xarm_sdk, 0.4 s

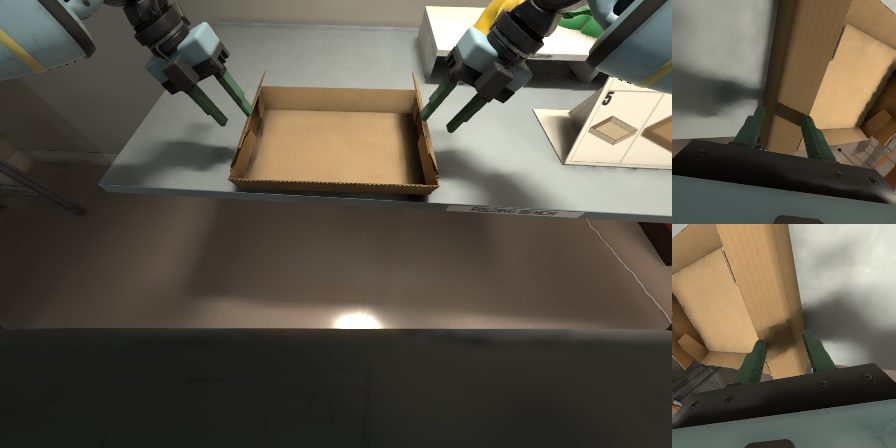R 597 -191 102, 2 38 -92, -4 -92 -38, 52. L 612 194 101, -1 -38 -93, -4 -93 38, 52. Base. Head 0 60. Camera 211 0 385, 50 0 -87, 0 -100 0
right.set_servo_cartesian([596.7, -191.5, 101.8, -157.6, -0.2, -2.6])
right.set_gripper_position(400)
left.set_servo_cartesian([612.5, 193.6, 101.4, 157.8, -0.4, -2.2])
left.set_gripper_position(399)
base.move(0.0, 0.0, 0.0)
head.move(0.1, 60.3)

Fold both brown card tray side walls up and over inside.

right.set_servo_cartesian([597.9, -180.4, 78.1, -159.2, 0.0, -2.5])
right.set_gripper_position(386)
left.set_servo_cartesian([612.1, 182.8, 77.7, 159.3, -0.2, -2.3])
left.set_gripper_position(389)
